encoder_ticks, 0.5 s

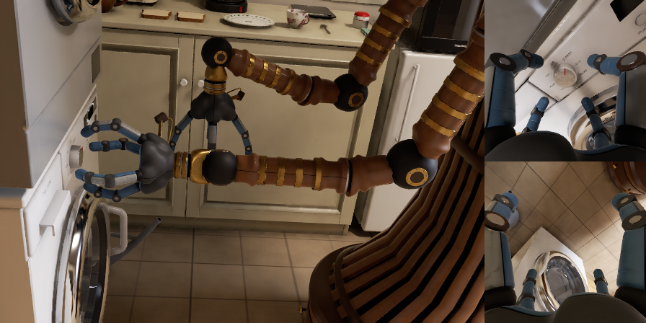R joints 2 14 -14 97 4 -111 -77, 623 -148 662, 0 0 -100, 0 100 0, 195, tips 0 -110 179, 109 0 179, 0 109 179, -109 0 179. L joints -32 11 29 79 64 4 21, 889 158 773, 100 0 0, 0 -100 0, 108, tips 0 64 179, 63 0 179, 0 -63 179, -63 0 179. Torso joints 281. Camera 667 1180 1308, -9 -89 -45, -99 6 9
2071,2211,1887,3157,2090,782,1173,195,0,-110,179,109,0,179,0,109,179,-109,0,179,1680,2174,2375,2946,2778,2096,2283,108,0,64,179,63,0,179,0,-63,179,-63,0,179,281

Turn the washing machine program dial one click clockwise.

2071,2212,1887,3157,2090,782,1173,195,0,-110,179,109,0,179,0,109,179,-109,0,179,1499,2100,2524,3039,3062,2120,2024,120,0,69,179,70,0,179,0,-69,179,-69,0,179,281
